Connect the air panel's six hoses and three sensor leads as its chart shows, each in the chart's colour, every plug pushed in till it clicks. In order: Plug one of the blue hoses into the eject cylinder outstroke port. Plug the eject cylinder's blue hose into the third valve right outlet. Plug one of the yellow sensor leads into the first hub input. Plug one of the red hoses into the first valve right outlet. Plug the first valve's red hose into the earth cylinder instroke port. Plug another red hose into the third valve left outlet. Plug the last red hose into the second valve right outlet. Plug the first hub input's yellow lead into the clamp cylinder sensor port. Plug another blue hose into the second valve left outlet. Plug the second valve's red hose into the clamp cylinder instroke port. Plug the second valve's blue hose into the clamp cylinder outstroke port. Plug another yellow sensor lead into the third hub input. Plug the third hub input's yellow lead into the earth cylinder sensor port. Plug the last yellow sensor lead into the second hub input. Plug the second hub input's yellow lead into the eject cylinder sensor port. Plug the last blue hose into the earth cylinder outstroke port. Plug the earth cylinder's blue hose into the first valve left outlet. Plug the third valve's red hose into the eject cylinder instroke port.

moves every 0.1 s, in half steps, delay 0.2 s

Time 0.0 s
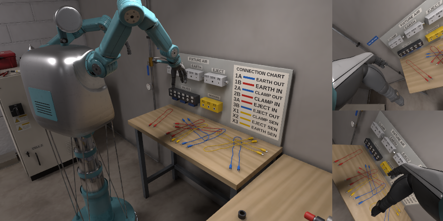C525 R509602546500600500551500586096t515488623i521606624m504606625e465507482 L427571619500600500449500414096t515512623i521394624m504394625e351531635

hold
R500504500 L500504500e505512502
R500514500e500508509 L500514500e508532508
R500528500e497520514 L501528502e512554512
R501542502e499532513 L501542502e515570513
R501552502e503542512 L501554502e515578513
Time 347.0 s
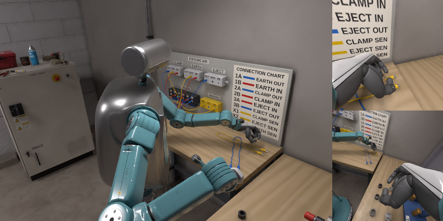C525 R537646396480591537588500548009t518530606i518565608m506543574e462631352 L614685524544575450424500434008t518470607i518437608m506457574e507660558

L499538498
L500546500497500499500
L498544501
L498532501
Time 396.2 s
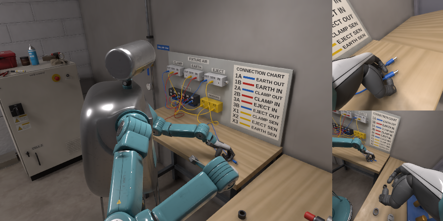C525 R533646398475591534580500560009t518530606i518565608m506543574e465631344 L567705505510595470405501470012t517472606i518434608m506456574e475665548

hold
Lt500501501
hold
hold
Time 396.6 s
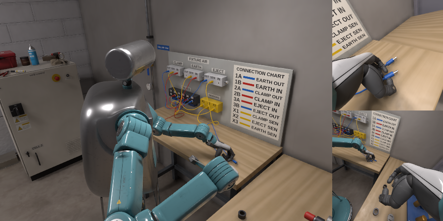C525 R533646398475591534580500560009t518530606i518565608m506543574e465631344 L567705505510595470405500470011t517472606i518434608m506456574e475665548

Lt500497501i500504500
Lt500495500i500505500
hold
Li501505500
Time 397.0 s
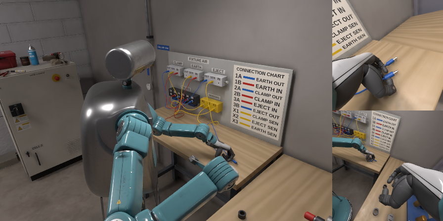C525 R533646398475591534580500560009t518530606i518565608m506543574e465631344 L567705505510595470404500470008t518470606i518437608m506456574e475665548

Li501505500
Lt500498500i501505500
Lt500501500i500501500
Lt500499499i500503498m500500499
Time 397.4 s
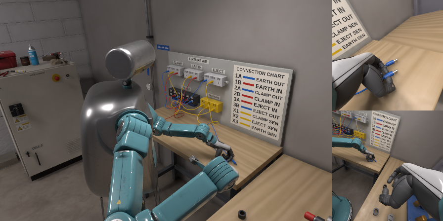C525 R533646398475591534580500560009t518530606i518565608m506543574e465631344 L567705505510595470404500470003t518467606i519442608m506456574e475665548

Lt501495497i501505496m500500497
Lt500493497i501507496
Li501506497m500500497
Lt500496499i501505499m500500497
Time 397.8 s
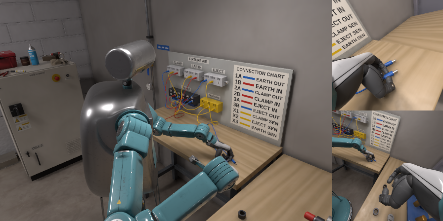C525 R533646398475591534580500560009t518530606i518565608m506543574e465631344 L567705505509595470404500470001t518466605i519443607m506456571e475665548

Lt500497499m500500497
Lt500496498i501505498m500500497
Lt500495498i501506497m500500497
L500502500t500493497i501507496m500500497
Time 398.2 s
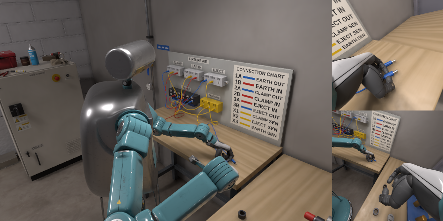C525 R533646398475591534580500560009t518530606i518565608m506543574e465631344 L567705505510595470405500470001t518466606i519443607m506456568e475665548

L500500500t500492496i501509495m500500497
L500496500m500500497
L499488503498500501500t501493497i502508497m500499498
L499480507496500500500t501496499i501505499m500499498
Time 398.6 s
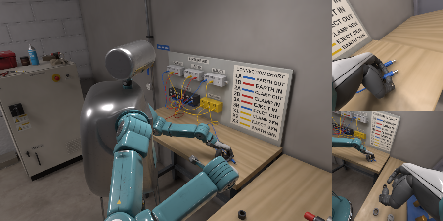C525 R533646398475591534580500560009t518530606i518565608m506543574e465631344 L567705505509595470405500470001t517465605i519443607m506456564e475665548

L497472512490500498500t501497499
L495464518485498496500
L490454528482496493500
L486446537480492494500t500496498i501505497
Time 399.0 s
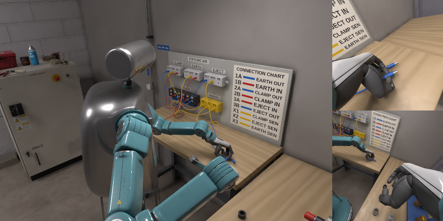C525 R533646398475591534580500560009t518530606i518565608m506543574e465631344 L566699507511593464405500470002t518466606i519443609m506455562e474665552

L483438547480486494500
L479434553482480493500
L475430559486472493500t501495498i501506497
L473428564489468496500t501494497i501507496
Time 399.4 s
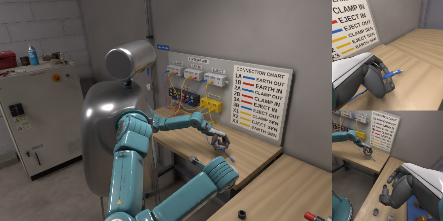C525 R533646398475590534580500560009t518530606i518565608m506543574e465631344 L563686516520586453408500461002t518466606i519443608m506455562e467665559

L474424566491464495500t501493496i501508495
L474424566491462495500t501492496i501509495e486496517
L472424567491462495500t501491496i502510495
L472424567494464496500
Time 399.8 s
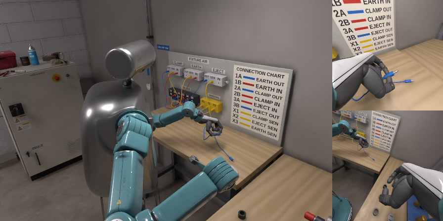C525 R533646398475590534580500560009t518530606i518565608m506543574e465631344 L558670529535581454421500439001t518466606i519444608m506455562e462666562

L474424566494464496500
L474422566493462494500
L472424567493462494500
L471428569495462493500
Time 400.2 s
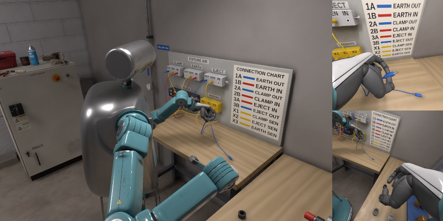C525 R533646398475591534580500560009t518530606i518565608m506543574e465631344 L553654544550577461439499420001t517466606i522444608m506455562e462664565

L470434572495462493500
L470438576497462493500
L469444579497462493500e513482525
L469448583497462493500t502490495i499509494
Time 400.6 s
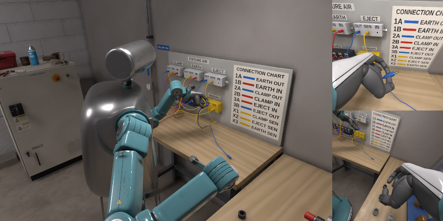C525 R533646398475591534580500560009t518530606i518565608m506543574e465631344 L547639559563573473463498407001t517466606i522444608m506455562e466662567

L467452584498462490500
L467452584498462490500
L470458576499466492500e504478529
L476464565499472494500i501508495e483458560
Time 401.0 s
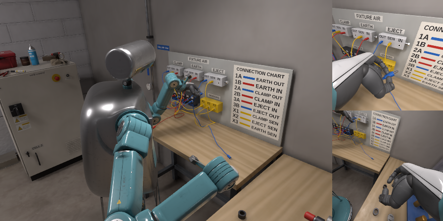C525 R533646398475591534580500560009t518530606i518565608m506543574e465631344 L541629577573568490489497401001t518466606i520444608m506455562e467658572

L479470557500476496500t502494497i500505497e456428598
L475466563501472493500t502496498i500504498e443408608
L469460575501466493500e442402593
L468458582500464491500e449412568
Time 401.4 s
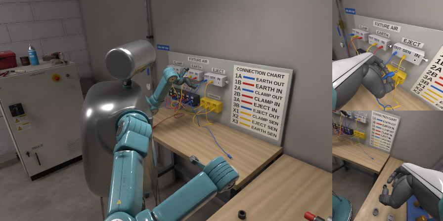C525 R533646398475591534580500560009t518530606i518565608m506543574e465631344 L536621591577564505509497400001t519466606i519444608m506455562e460645589

L467460584500464491500t500496498e455428548
L468468586500464491500e461440535
L467474589502464490500e466460522
L466486591505464491500e472480510
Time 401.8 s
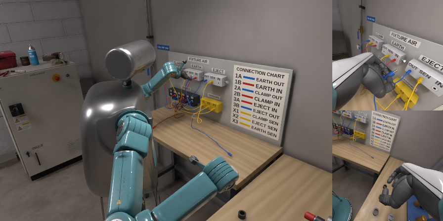C525 R533646398475591534580500560009t518530606i518565608m506543574e465631344 L529613610577559526534496406001t519466606i519444608m506455562e451629600

L466498591505462491500t500495498e476492504
L467504593505462491500t500494497i501505497e479496503
L467508593506462493500t500493497i501506496e481500502
L468512591506464493500t500492496i501507495e489498500
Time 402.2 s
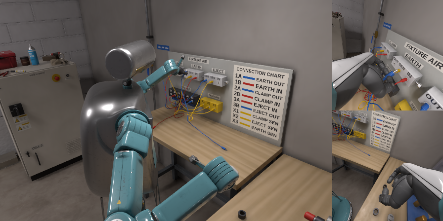C525 R533646398475591534580500560009t518530606i518565608m506543574e465631344 L522611630571553547558495418001t519466606i519444608m506455562e445626602

L470512587505466496500t501491496i502508495
L475512577502472499500t501490495i502509495
L481510561497480503500
L488512542491488508500i501510494
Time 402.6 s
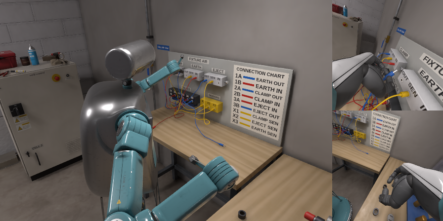C525 R533646398475591534580500560009t518530606i518565608m506543574e465631344 L515613649559550564575495434001t519465606i520444608m506455562e444626602

L494512527484496514500t500491496i501509495
L501512513479504518500t500495498i501506498
L507514501474512520500t500496498i501505498
L509514496472514521500
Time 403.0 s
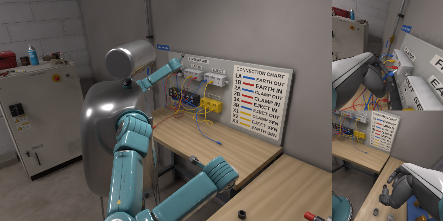C525 R533646398475591534580500560009t518530606i518565608m506543574e465631344 L513617656551561560578496438001t519465606i519444608m506455562e447624602

L508514494473514523500t500495498
L511514495473514523500
L511514495470514522500
L511514495472514521500e524470505
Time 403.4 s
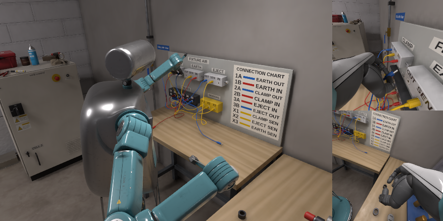C525 R533646398475591534580500560009t518530606i518565608m506543574e465631344 L515620654545579541572495431001t519466606i519444608m506455562e452621603

L511516495474514520500e510458509
L506512499478512519500e508458508
L504510500480510515500t500493497i501506496e508470503
L504508498485508511500i501507496e510478502
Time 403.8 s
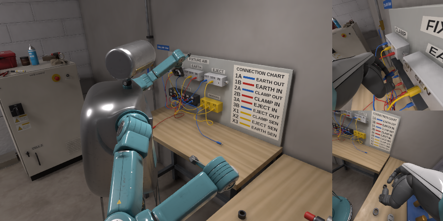C525 R533646398475591534580500560009t518530606i518565608m506543574e465631344 L517624652535591521567491426001t519466606i519444608m506455562e456613604

L504504498490506507500t500495498i501505497e507484501
L502502499
hold
hold
